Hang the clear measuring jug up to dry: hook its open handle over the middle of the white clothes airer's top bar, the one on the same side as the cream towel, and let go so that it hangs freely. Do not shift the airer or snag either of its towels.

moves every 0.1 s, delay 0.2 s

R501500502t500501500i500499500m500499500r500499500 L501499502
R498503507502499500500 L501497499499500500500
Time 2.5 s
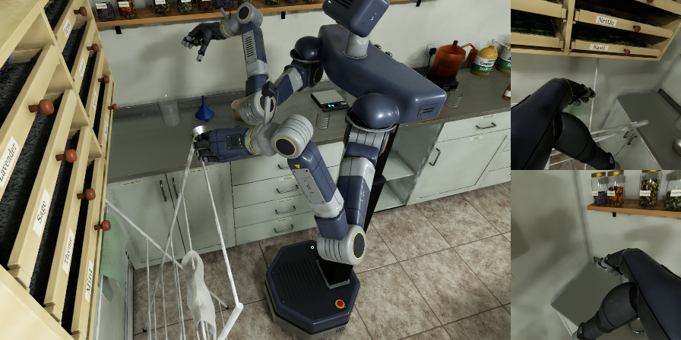C542 R446609531434569471448485584096t515488623i521606624m504606625r487607622l472604602e503629467 L479619413478562576597507522096t515512623i521394624m504394625r487393622l472396602e551657362

R494509515504497499500i500498501 L500495495497499501500
R490515525507495498500t500501501m500498500r500498500l500498501 L499492492495498501500
R486519533509493498500t500503501i500498501m500496500r500496500l500497502 L499490490494498501500
R483523538511492498500i500498501r500497500 L498488489493497501500
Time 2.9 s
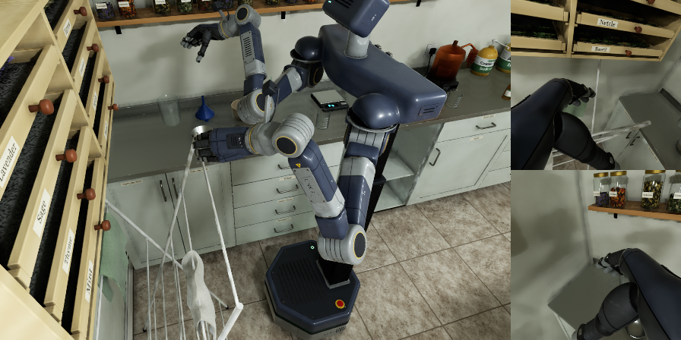C542 R444612534436572472445482582096t515489623i521604625m504605625r487606622l472604602e501629469 L479618411477563574597508523096t515512623i521394624m504394625r487393622l472396602e551656362

R481526542513492497500t500501500m500499500r500499500l500501499 L498487486492497501500
R480527544514491497500t500502501m500499500r500498500l500498501 L499485484491497501500
R481528544514491497500t500509502i500497501m500498500r500495500l500496502e476511534 L498483481490496501500
R481528544514491498500t500504501i500497500m500496500r500496500e479513535 L498483480489496502500
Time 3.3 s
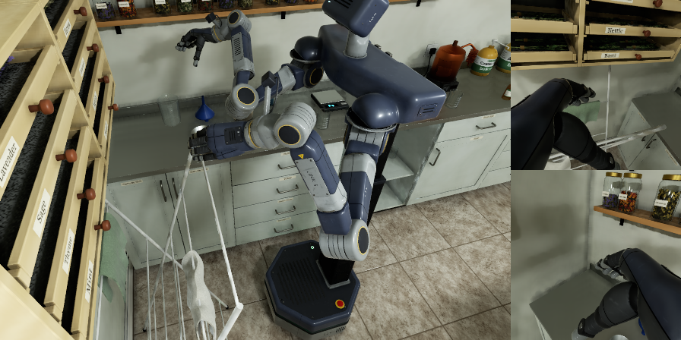C542 R436622551442579478435472570096t515491624i521602626m504602625r488602622l472601604e490631480 L477613405473571565596512526096t515512623i521394624m504394625r487393622l472396602e551649359

R481528543514491498500t500503500i500497500m500495500r500497500e482516535 L499483480489496502500
R480529543515492498500i500500499m500495500r500497500l500499500e486518535 L499483480490496502500
R480529543515492498500i500502498m500496500r500497500 L498483479490496502500
R480529543514492498500i500498498m500496500r500496500l500499500 L498483479489496501500
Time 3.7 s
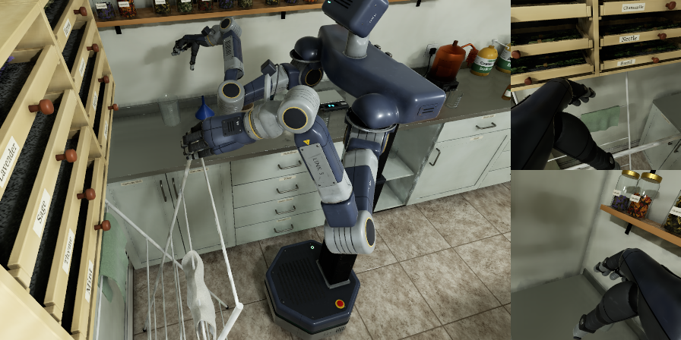C542 R427635570448585488424461553085t515496625i521595627m504597625r488598622l472596607e481636496 L476606395468579552594519529096t515512623i521394624m504394625r487393622l472396602e551639356

R480529543514491497500t500501499i500497498m500497500r500497500l499500500 L498483480489496501500
R480529543515491498500t500503499i500509497m500496500r500496500l499500500e495515538 L498483480489496502500
R480529542515492498500m500496500r500497500 L498484480490496502500
R480529541515492498500t500504500i500509499m500496500r500496500l499500500 L499484480490496502500
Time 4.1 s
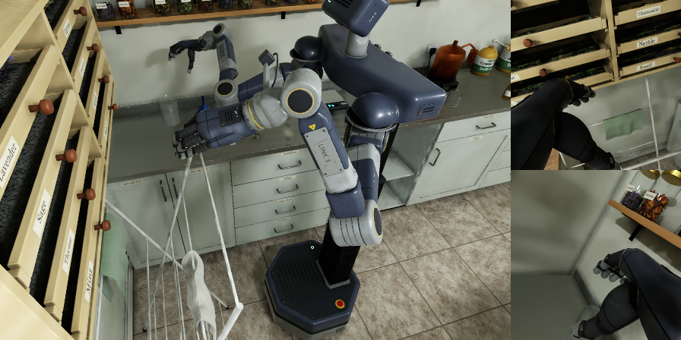C542 R418648589453588500417456533080t515498625i521592626m504593625r488593622l473591608e476644513 L474599385464586537592525531096t515512623i521394624m504394625r487393622l472396602e553630355

R480529541515492498500t500503500i500501500m500499500r500498500l500501500 L499485480490496502500e506482499
R480529541515492498500t500512501i500490502m500498500 L499486482491496502500e506486499
R480529541515492499500t500504500i500493501m500496500r500496500l500499500 L500487484492497502500
R481528539514492499500t500504500i500488500m500495500r500495500l500496500 L500489486492497501500
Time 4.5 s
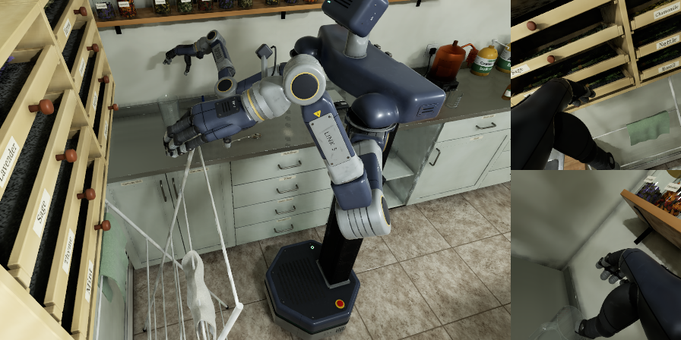C542 R410661608456589514412454513079t515503624i521603625m504589625r488590622l473590609e476649530 L472593376460589521589533532096t515512623i521394624m504394625r487393622l472396602e554623354

R482526536513493498500t500501499i500491499 L500490487493497501500
R487518525510495499500t500502500i500490500l500499500 L500492491495498501500e490500503
R495507510t500509500i500499501m500497500 Le481507505
R499500500t500517499i500496501m500494500r500499500l500499500 L501500498e479509506
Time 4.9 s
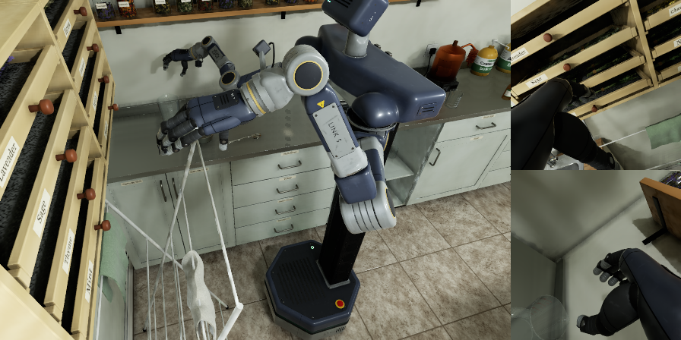C542 R402672625456586525410456494063t515509624i521588625m504585625r488585622l473586609e480651548 L471588369457590509587538532096t515512623i521394624m504394625r487393622l472396602e556618355

R497503504503499500500t499500500i500500499m499500500e500496506 L501499495499499500500e489505503
R492510514506497499500t500502500i500494499m500499500r500498500l500498500 L502496492497499500500e501497500
R491513520507496499500t500491500i500498499m500502500 L502493493496499501500e505492499
R493512519506497500500i500498500 L502493495496499501500e502494500
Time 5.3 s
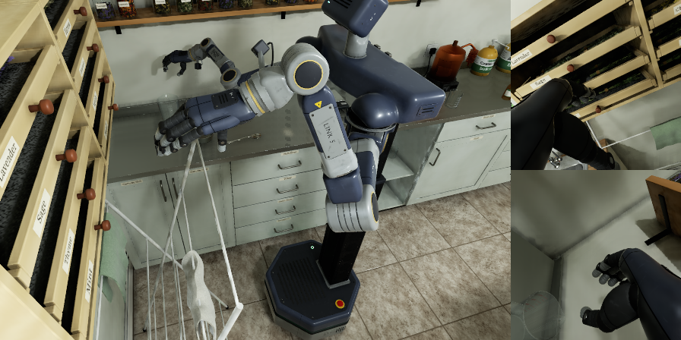C542 R399675628456585529410457490051t515517624i521585626m504582625r488584622l473585609e481651552 L471588367457590507587539532096t515512623i521394624m504394625r487393622l472396602e549621356

R496507512504498500500 L501495496
R499503504 L501498498499499500500
hold
hold
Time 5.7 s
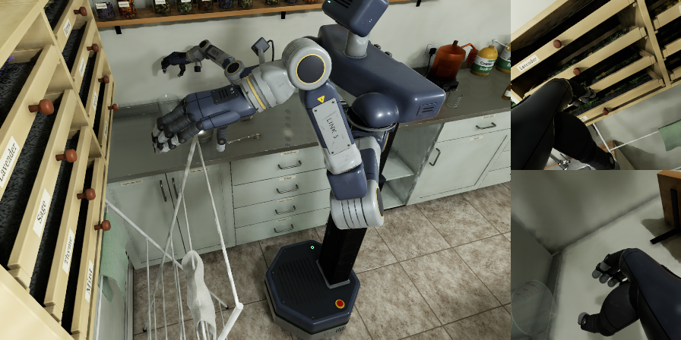C542 R397679636456583533410459483056t515511624i521582625m504582625r488583622l473585609e484648562 L471585365457590503586541531096t515512623i521394624m504394625r487393622l472396602e551618356

L502500498
hold
R502499500
R503498500 L503499500
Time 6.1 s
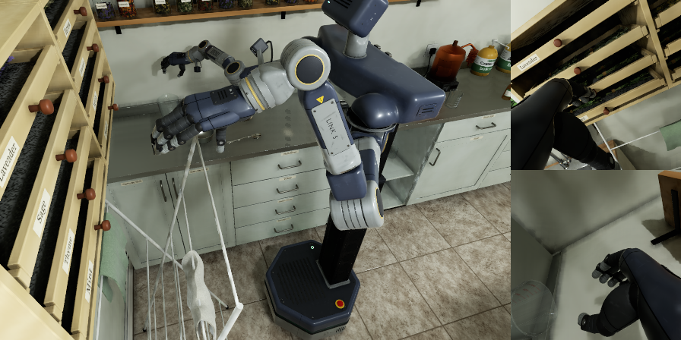C542 R396679635455583533410459483056t515511624i521582625m504582625r488583622l473585609e485647562 L471585365457590502586540531096t515512623i521394624m504394625r487393622l472396602e551618356

L504499500
L503499499
hold
hold
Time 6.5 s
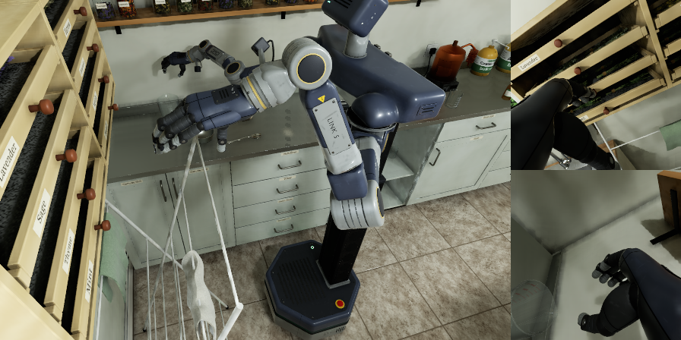C542 R397679635455583533410459483056t515511624i521582625m504582625r488583622l473585609e484648562 L471585365457590502586541531096t515512623i521394624m504394625r487393622l472396602e551618356

L502500500
R502502500 L502503500
R502509500e500509500 L502510500e499511500
R501517499e500518500 L502517499e499518500
R501522499e500523500 L501523499e499523500
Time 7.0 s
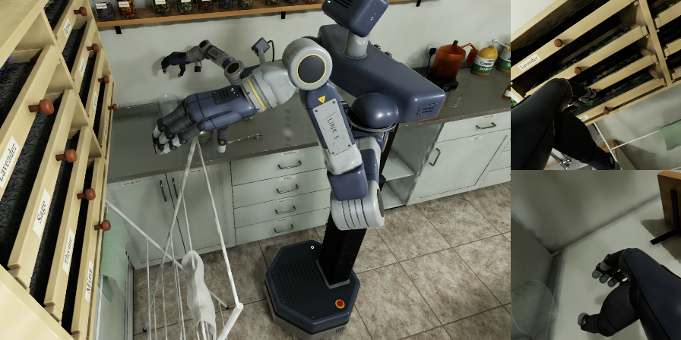C542 R397679635455583533410459483056t515511624i521582625m504582625r488583622l473585609e484648562 L471586365457590502586541531096t515512623i521394624m504394625r487393622l472396602e551618356

R501526499e501524501 L501526500e500527500
R501526500e501523501 L502526500e500527499
R502522500e500522500 L502523500e499524500
R502520500e500522500 L502522500e499523500
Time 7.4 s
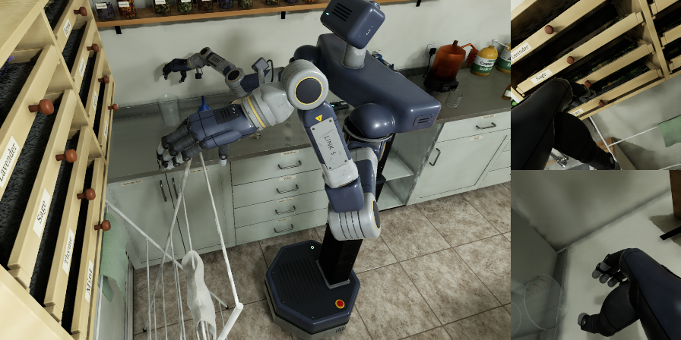C542 R397689635455583533410459483056t515511624i521582625m504582625r488583622l473585609e485657562 L471596365457590502586541531096t515512623i521394624m504394625r487393622l472396602e551628356

R502521499e500523500 L502521499e499522500
R501521499e500522500 L502521499e499522500
R501521499e500522500 L501521500e499522500
R501519500e500521500 L501520500e499521501
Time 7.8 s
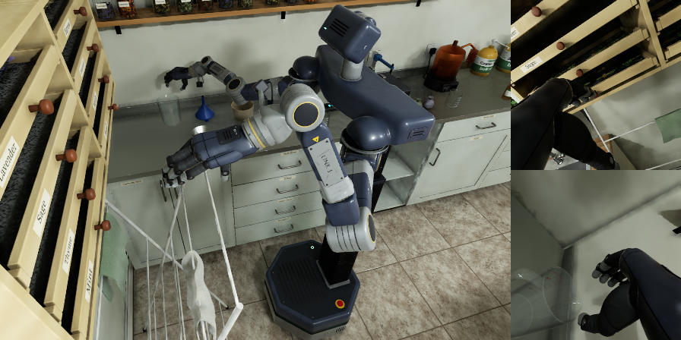C542 R397700635455583533410459483056t515511624i521582625m504582625r488583622l473585609e485667562 L471606365457590502586541531096t515512623i521394624m504394625r487393622l472396602e551638356

R502514500e499519500 L502515500e498517501
R502506500e499510499 L502507500
Re500503500
hold
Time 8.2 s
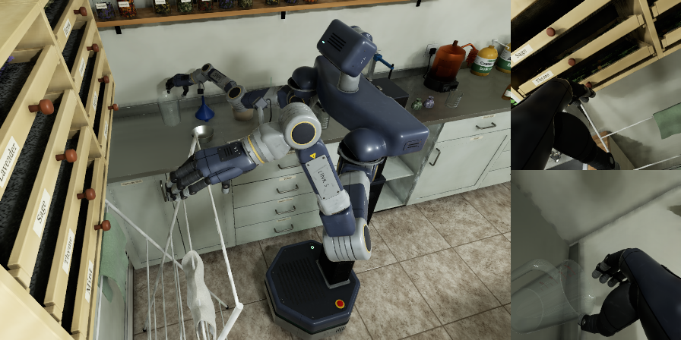C542 R397708635456583533410459483056t515511624i521582625m504582625r488583622l473585609e485676562 L471614365457590502586541531096t515512623i521394624m504394625r487393622l472396602e551647356

hold
hold
R501501499t500501500i500499500m500499500
R502508497
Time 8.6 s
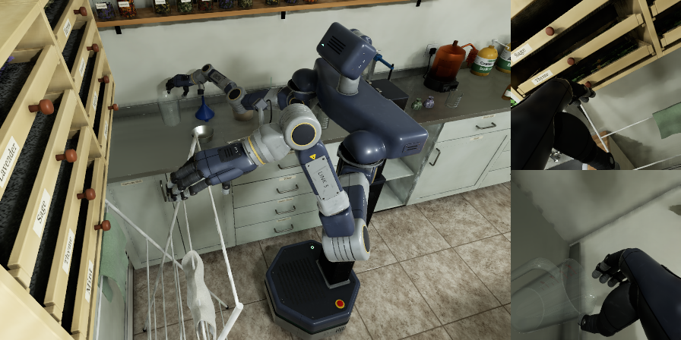C542 R397708635455583533410459483056t515511624i521582625m504582625r488583622l473585609e484677562 L471614365457590502586541531096t515512623i521394624m504394625r487393622l472396602e551647356

R503515495r500499500l500499500
R503521495
R502524497500501501500
R502524498
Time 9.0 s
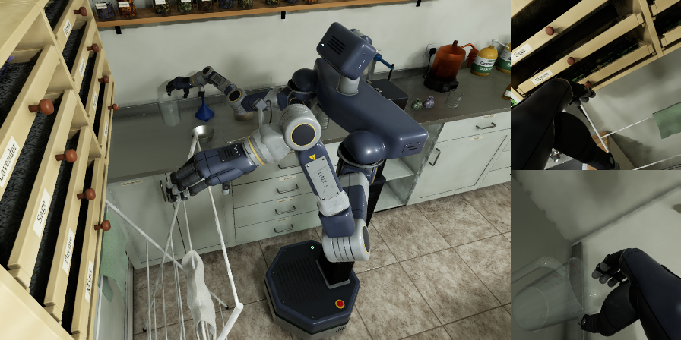C542 R397712634456583533410459483055t515512624i521582625m504582625r488583622l473584609e485679561 L471615365457590502586541531096t515512623i521394624m504394625r487393622l472396602e551647356

R502520499
R502515500
R501511500
R501506500 L502500499
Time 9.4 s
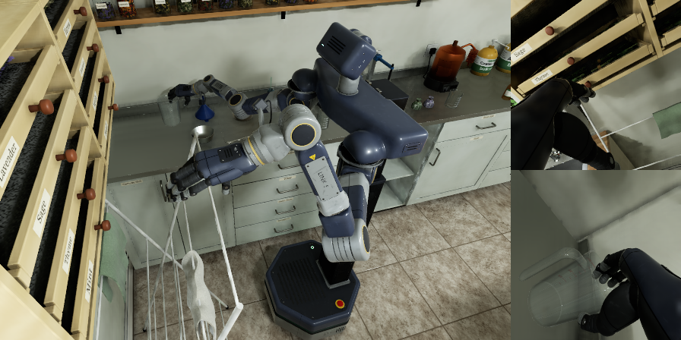C542 R397722634455583533411458484055t515512624i521581625m504582625r488582622l473584609e486683561 L471615365457590502586541531096t515512623i521394624m504394625r487393622l472396602e551647356

hold
hold
hold
Rt500505500i500495500m500495500r500495500l500495500
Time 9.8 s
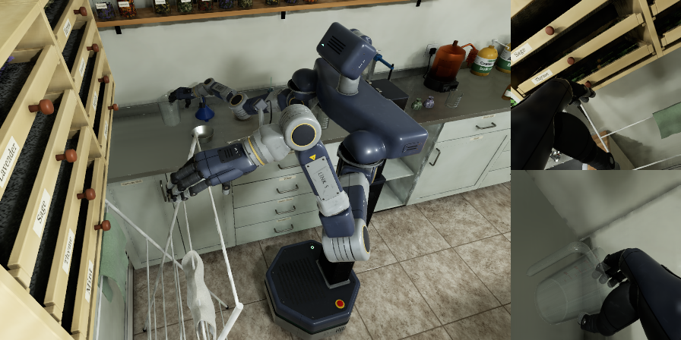C542 R397725634455583533411458484055t515512624i521581625m504582625r488582622l473584609e487684562 L471615365457590502586541531096t515512623i521394624m504394625r487393622l472396602e551647356

hold
Rt500505500i500495500m500495500r500495500l500495500
Rt500504500i500495500m500495500r500495500l500495500
Rt500504500i500495500m500495500r500495500l500495500
Ri500495500m500495500r500495500l500495500
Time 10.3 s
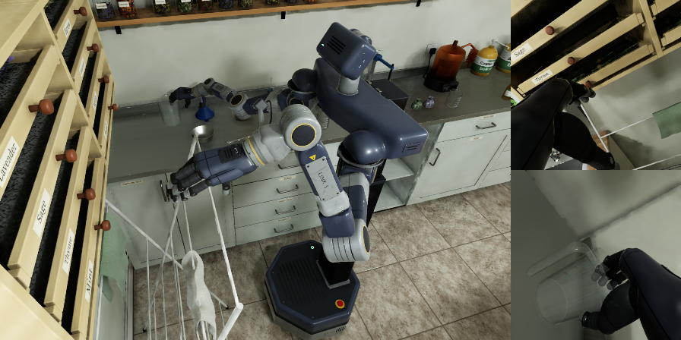C542 R397725634455583533411458484045t515517624i521576625m504576625r488577622l473578609e487684562 L471615365457590502586541531096t515512623i521394624m504394625r487393622l472396602e551647356

Rt500504500i501495500m500495500r500495500l500495500
Rt500504500i501495500m500495500r500495500l500495500
Rt500504500i501500500m500495500r500495500l500495500
Rt500504500i500502500m500495500r500495500l500495500
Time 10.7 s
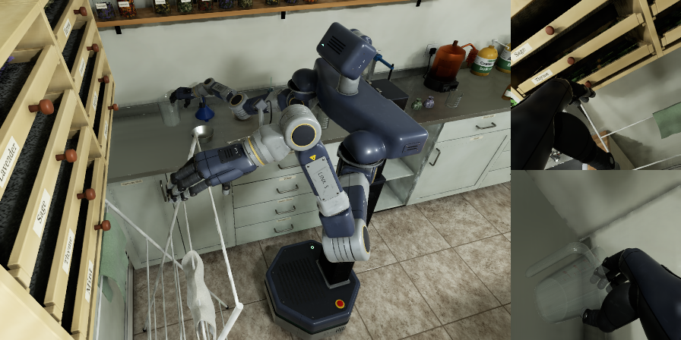C542 R397725634455583533411458484034t515521624i521571625m504570625r488570622l473572609e487684562 L471615365457590502586541531096t515512623i521394624m504394625r487393622l472396602e551647356

Rt499504500m500495500r500495500l500495500
Rt499504500m500495500r500495500l500495500
Rt500504500m500495500r500495500l500495500
Rt500504500m500495500r500495500l500495500
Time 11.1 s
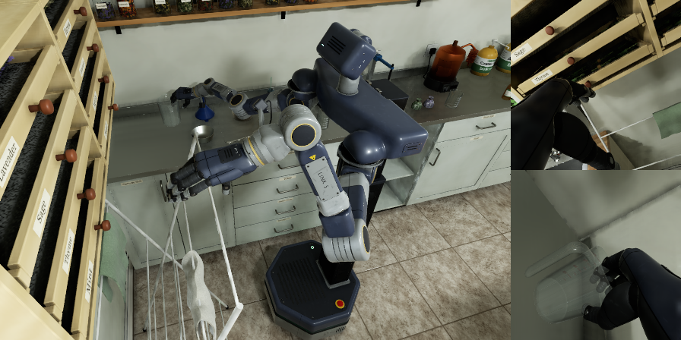C542 R397725634455583533411458484027t515526624i521572625m504564625r488564622l472565609e487684562 L471615365457590502586541531096t515512623i521394624m504394625r487393622l472396602e551647356

Rt500504500m500495500r500495500l500495500
Rt500504500m500495500r500495500l500495500
Rt500504500m500495500r500495500l500499500
Rt500504500m500495500r500495500l500501500
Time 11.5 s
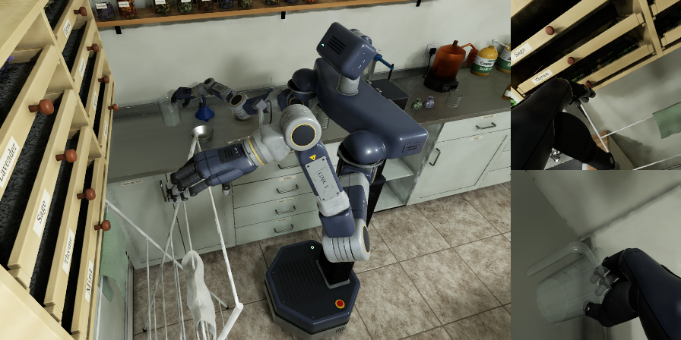C542 R397725634455583533411458484019t515530624i521572625m504557625r488558622l472559609e487684562 L471615365457590502586541531096t515512623i521394624m504394625r487393622l472396602e551647356

Rt500504500m500495500r500495500
Rt500504500
Rt500504500r500499500
Rt500501500i500499500r500504499l500499500
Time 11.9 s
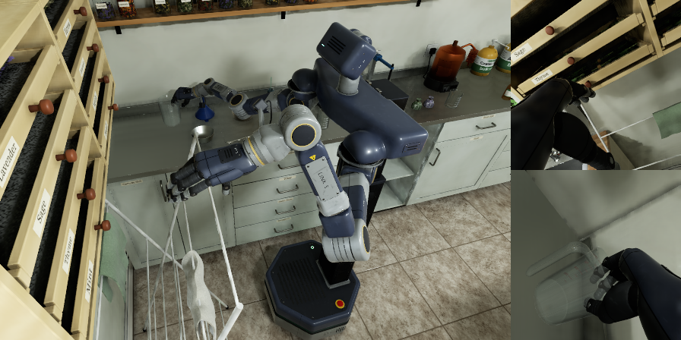C542 R397725634455583533411458484012t515535624i521572625m504551626r488552622l472560609e487684562 L471615365457590502586541531096t515512623i521394624m504394625r487393622l472396602e551647356

Rt501513496i500493499m500496498
Rt503525489i499486497m501492496r500502499l500498500
Rt504533482i499482494m501489493r500497499l500497499
Rt504531483i500487496
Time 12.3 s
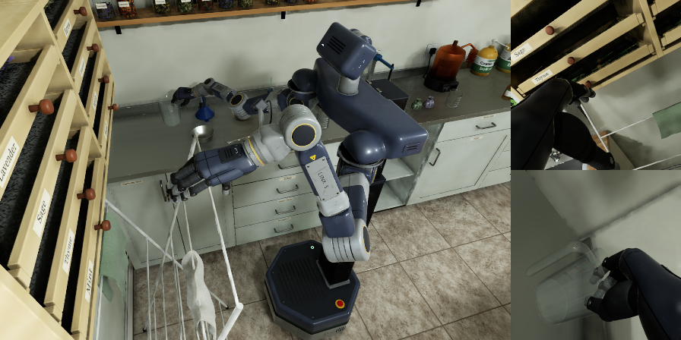C542 R397725634455583533411458484007t516538624i521569625m504551626r488555621l472559609e487684562 L471615365457590502586541531096t515512623i521394624m504394625r487393622l472396602e551647356

Rt502528485i500494498m501484491r500496499l500496499
Rt501523488i500497500l500499500
Rt500517493i500500501m501486493
hold
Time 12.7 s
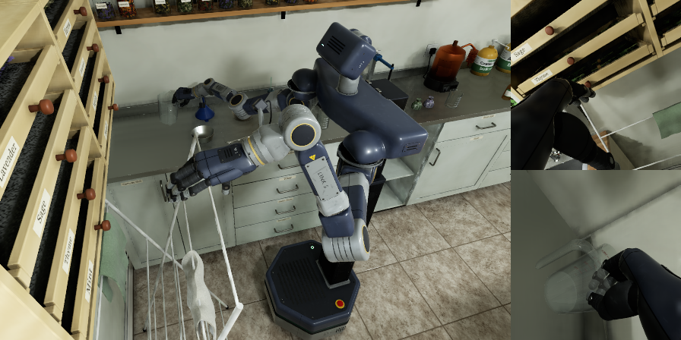C542 R397726634455583533410459484000t517544622i520560622m504551625r487553621l473556608e487684562 L471615365457590502586541531096t515512623i521394624m504394625r487393622l472396602e551647356

Rt499517492
Rt499519491i500497499m500486492
hold
hold
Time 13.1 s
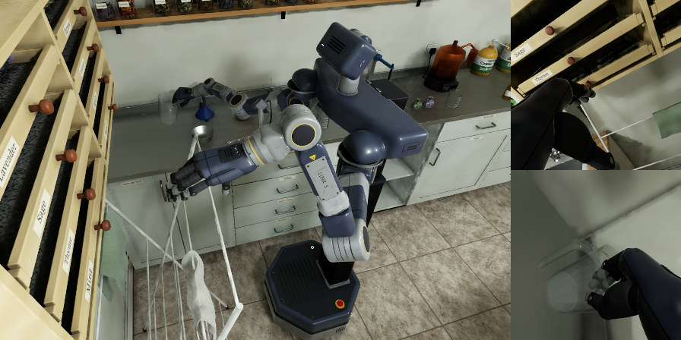C542 R397726634455583533410458484000t518543623i520561624m506551626r488552620l473556609e487684562 L471615365457590502586541531096t515512623i521394624m504394625r487393622l472396602e551647356

R501497499
Rt498519492i501498500m501485493
hold
hold
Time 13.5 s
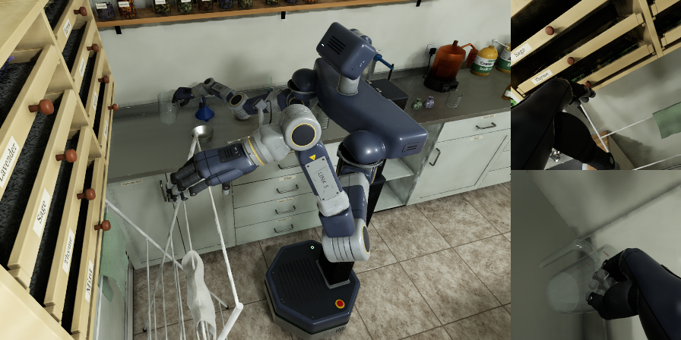C542 R397725634455583533410458484000t517543623i520561623m504550626r488552620l473556609e487684562 L471615365457590502586541531096t515512623i521394624m504394625r487393622l472396602e551647356

hold
R502495499e499496499 L502496500e499498500
R502490499t497520491m501485491e499490499 L502491499e499492500
R502483499e500484500 L502484499e500486500
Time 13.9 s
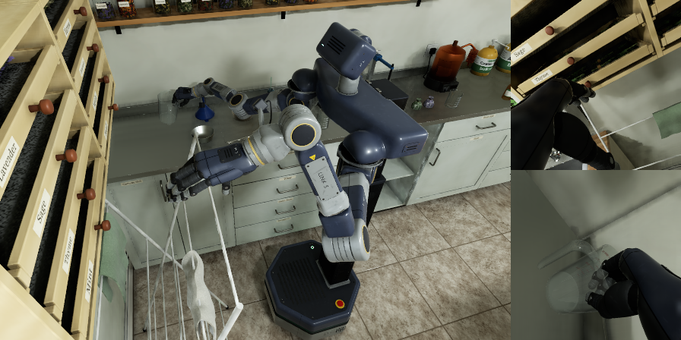C542 R397725634455583533410459484000t517543623i521561624m505550627r488552620l473556609e487684562 L471614365457590502586541531096t515512623i521394624m504394625r487393622l472396602e551647356

R502477500e500479500 L502479499e499480500
R502472500t498523489i500497499m502484490r501499500e499478499 L502475500e498476501
R502473499t499526486i500495498m503483489r501498499e499479499 L502475500e498477501
R501475499t499527485i500494498e499478499 L502476499e499478501
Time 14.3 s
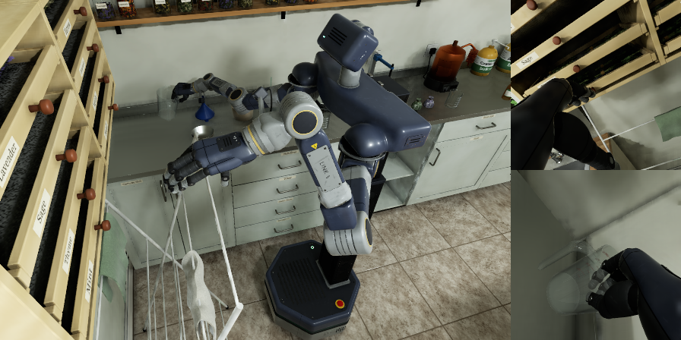C542 R397717634455583533410458484000t516543623i521561624m503550626r488552620l473556609e487677561 L471607365457590502586541531096t515512623i521394624m504394625r487393622l472396602e551641356

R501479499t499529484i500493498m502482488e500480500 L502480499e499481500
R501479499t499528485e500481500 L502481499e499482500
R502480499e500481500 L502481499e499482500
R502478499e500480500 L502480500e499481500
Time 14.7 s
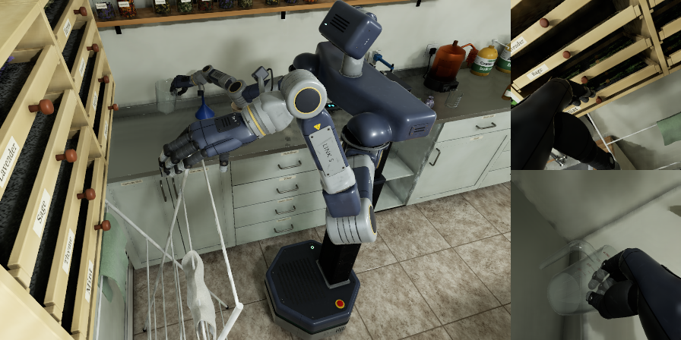C542 R397708634455583533410459484000t516543623i521560624m504550626r488551620l473556609e486668561 L471597365457590502586540531096t515512623i521394624m504394625r487393622l472396602e551631356

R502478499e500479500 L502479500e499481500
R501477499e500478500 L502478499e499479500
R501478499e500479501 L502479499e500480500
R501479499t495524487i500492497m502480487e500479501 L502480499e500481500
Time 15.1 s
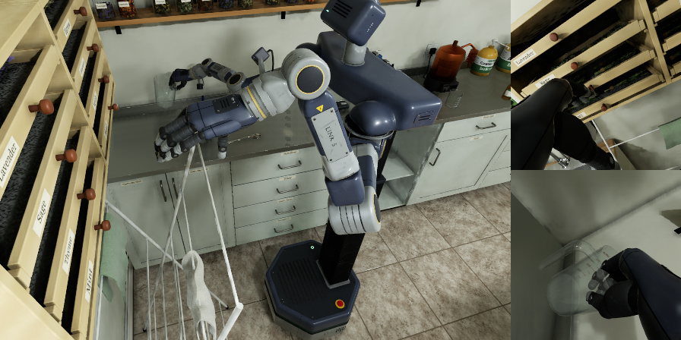C542 R397699634455583533410458484000t517544623i521560624m504550626r488551620l473556609e486660561 L471588365457590502586541531096t515512623i521394624m504394625r487393622l472396602e551622356

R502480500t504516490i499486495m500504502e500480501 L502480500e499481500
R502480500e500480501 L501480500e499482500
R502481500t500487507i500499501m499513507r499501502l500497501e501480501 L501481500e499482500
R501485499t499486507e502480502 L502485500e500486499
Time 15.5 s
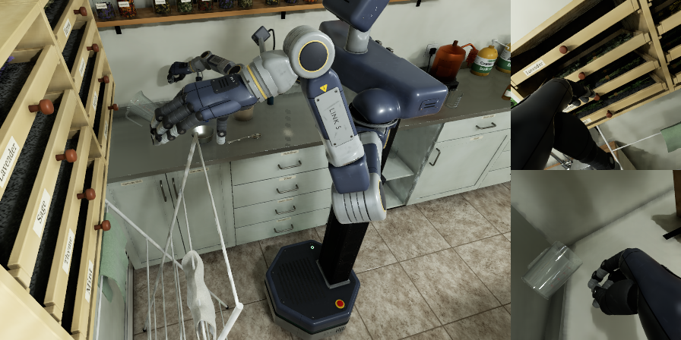C542 R397690634455583533411458484000t516557617i521562624m505539619r488550620l473556609e486651561 L471579365457590502586541531096t515512623i521394624m504394625r487393622l472396602e551613356

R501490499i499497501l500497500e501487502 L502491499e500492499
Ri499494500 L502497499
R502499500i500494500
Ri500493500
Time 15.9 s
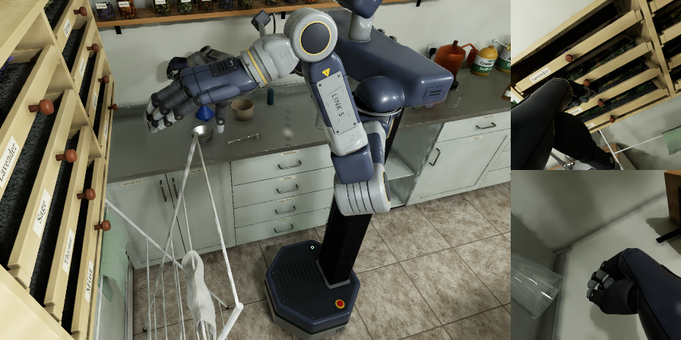C542 R397685633455583533411458484000t517547623i521561626m504548624r488551622l473553609e487643561 L471574365457590502586541531096t515512623i521394624m504394625r487393622l472396602e551607356

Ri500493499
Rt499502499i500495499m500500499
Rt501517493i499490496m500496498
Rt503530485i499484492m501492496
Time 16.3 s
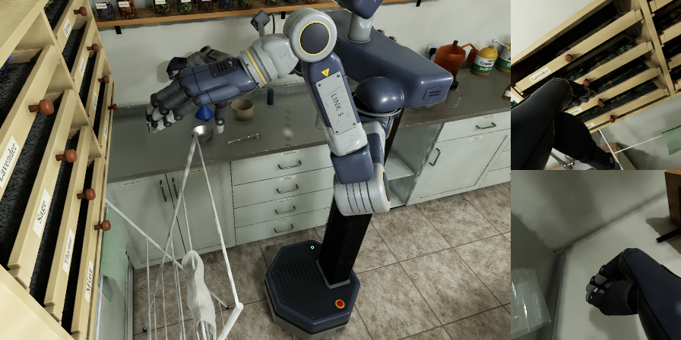C542 R397685634455583533411458484000t516543624i521554626m504550625r487551622l473553609e487643562 L471574365457590502586540531096t515512623i521394624m504394625r487393622l472396602e551607356

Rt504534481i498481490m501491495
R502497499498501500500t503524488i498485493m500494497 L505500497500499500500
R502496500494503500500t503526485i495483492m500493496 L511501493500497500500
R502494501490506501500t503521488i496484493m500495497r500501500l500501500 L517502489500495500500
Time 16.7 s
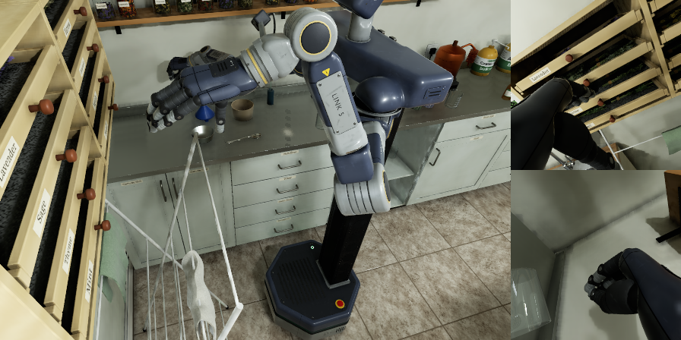C542 R397685634455583533411458484000t516550622i524554625m505548624r487551622l473553609e487643562 L471574365457590502586541531096t515512623i521394624m504394625r487393622l472396602e551607356

R503492501487508501500t502509495i498490496m500499499l500502500 L521502486499494500500
R504491500484509502500t500489502i499501499m500508501r500507500l499506500 L524503484499493500500
R504491501481511503500t500486503i499502500r500505500l500504500 L527505482499492499500
R503492501480512503500t500484503i499505500m500512502r500509500l500507500 L530506480499491498500
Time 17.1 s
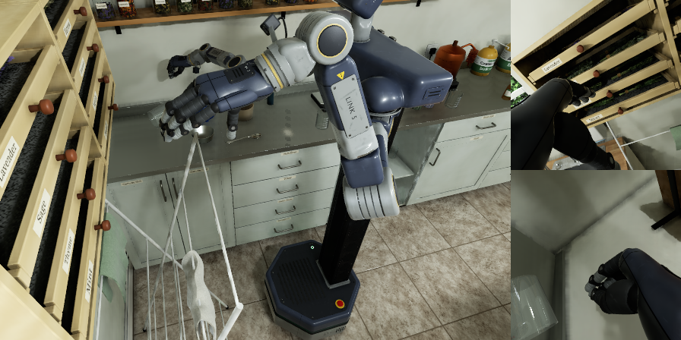C542 R397683634457587523410456500000t515550622i523555626m504548624r487552621l473554609e486642562 L478575360457590498583541538096t515512623i521394624m504394625r487393622l472396602e555608355

R503493501480512503500t500491502i499502500m500506501r500503500l500504500 L532506479499490499500e525505495
R503493500479513503500t500492500i499506500m500507500r500506500l500507500 L532507479499489499500
R504492500479513504500t500498500i500502500m500502500r500501500l500503500 L533508479499489498500
R504493499480513504500t500494500i500506500m500506500r500506500l500506500 L533508480499489498500
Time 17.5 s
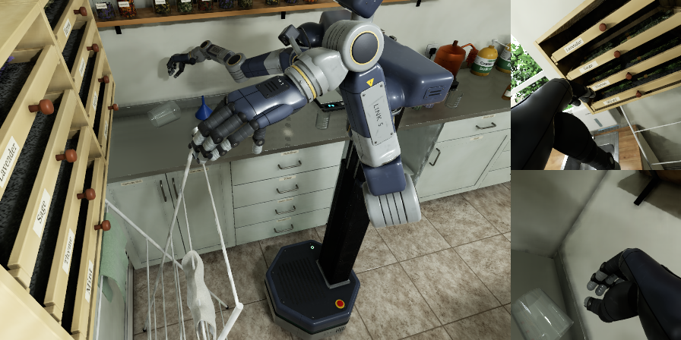C542 R398680633455589504415456529009t515535625i521559626m504559625r487560621l473561609e486640562 L491578351459591490577541549096t515512623i521394624m504394625r487393622l472396602e564611352

R503494499480513504500t500498500i500501500m500501500r500501500l500501500 L533508480498489499500e533504499
R503495499479513504500t500494500i500505500m500505500r500506500l500505500 L533509480499489499500
R505494499479514505500t500499500i500501500m500501500r500501500l500501500 L534509481499489499500
R506495499480514505500t500495500i500505500m500506500r500506500l500506500 L534510482499488498500e526507502
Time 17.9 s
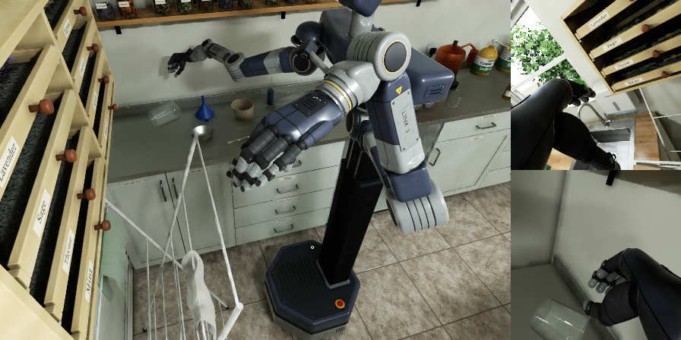C542 R399677632448585486426464558018t515530625i521564626m504563625r487564621l473566609e485639561 L505582341463591482569540560096t515512623i521394624m504394625r487393622l472396602e576613351

R505495498480513505500t500499500i500501500m500501500r500501500l500501500 L533511482499488498500e527505503
R505495497480513505500t500494500i500506500m500506500r500505500l500505500e493499489 L533511483498489498500
R505494497480514506500t500499500i500501500m500501500r500501500l499500500e492495489 L533511483498489499500
R506494497480513506500t500494500i500506500m500506500r500506500l500506500 L533512483499488499500
